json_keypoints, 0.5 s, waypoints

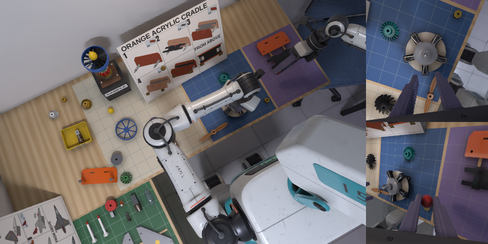R 418 -273 126, -1 50 -87, 1 -87 -50, 25. L 371 -36 121, 0 -1 -100, -87 -49 0, 39. Base. Camera 228 259 1124, 17 -9 -98, -45 -89 0
{"right": {"points": [419.3, -332.9, 230.1, 418.1, -253.9, 137.1, 418.8, -292.6, 114.9]}, "left": {"points": [370.9, -34.9, 241.4, 345.8, -49.8, 121.3, 397.0, -21.4, 121.4]}, "base": [0.0, 0.0, 0.000]}

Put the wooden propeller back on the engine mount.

{"right": {"points": [419.4, -332.9, 230.3, 418.4, -264.7, 131.1, 418.7, -282.0, 121.1]}, "left": {"points": [340.7, 24.3, 231.7, 312.6, 16.6, 111.7, 369.1, 32.1, 111.8]}, "base": [0.2, -0.1, 0.000]}
